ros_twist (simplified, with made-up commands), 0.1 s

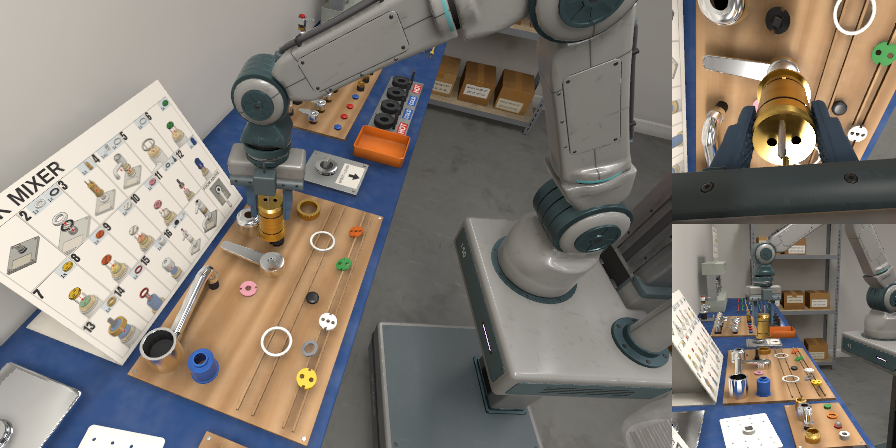R 574 -14 162, 0 1 -100, -100 2 0, 44. Camera 499 431 641, -6 -66 -75, -100 -1 9

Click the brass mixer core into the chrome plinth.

twist: {linear: {x: -0.067, y: -0.223, z: 0.008}, angular: {x: -0.04, y: 0.04, z: -0.23}}
gripper: {position: 0.034}
